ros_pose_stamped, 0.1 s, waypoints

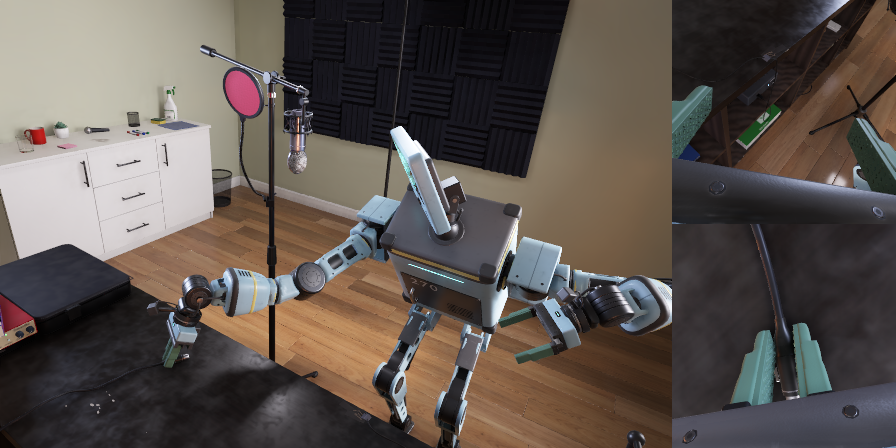R 764 -498 16, 37 -20 -91, -49 -87 -1, 17. L 426 266 238, 43 -75 -50, -86 -50 1, 110. Camera 1320 334 855, -78 -47 -41, -54 84 6
right_pose: {position: {x: 0.7642, y: -0.4979, z: 0.0162}, orientation: {x: 0.945, y: -0.246, z: 0.211, w: 0.050}}
right_gripper: {position: 0.0167}
left_pose: {position: {x: 0.4257, y: 0.2655, z: 0.2379}, orientation: {x: 0.752, y: -0.430, z: 0.432, w: 0.251}}
left_gripper: {position: 0.1100}

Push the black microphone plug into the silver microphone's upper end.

right_pose: {position: {x: 0.7499, y: -0.4902, z: 0.0217}, orientation: {x: 0.945, y: -0.246, z: 0.211, w: 0.050}}
right_gripper: {position: 0.0003}
left_pose: {position: {x: 0.4257, y: 0.2658, z: 0.2379}, orientation: {x: 0.749, y: -0.432, z: 0.433, w: 0.255}}
